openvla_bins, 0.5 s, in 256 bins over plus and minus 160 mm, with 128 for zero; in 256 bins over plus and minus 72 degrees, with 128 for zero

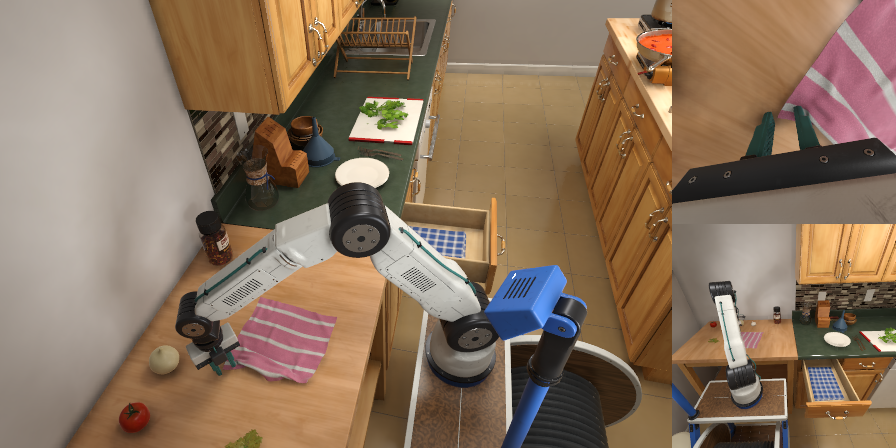R -284 363 1130, 12 72 68, 84 -44 32, 27. Camera 1924, -8 -75 -66

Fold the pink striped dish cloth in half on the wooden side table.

133 125 130 128 128 128 0
